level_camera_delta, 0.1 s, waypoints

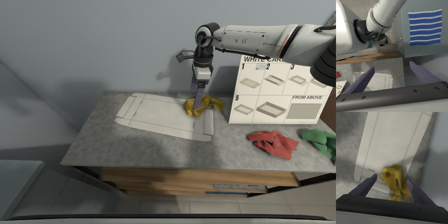R 128 372 423, 1 100 -1, 3 1 100, 108. L -303 13 68, 0 100 0, -100 0 0, 128. Base. Head 0 49. Camera 1355, 0 75 66, 100 0 0

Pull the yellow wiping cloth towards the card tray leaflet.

R500530500501500500505 L500500500500500500500 B500500500 E501500
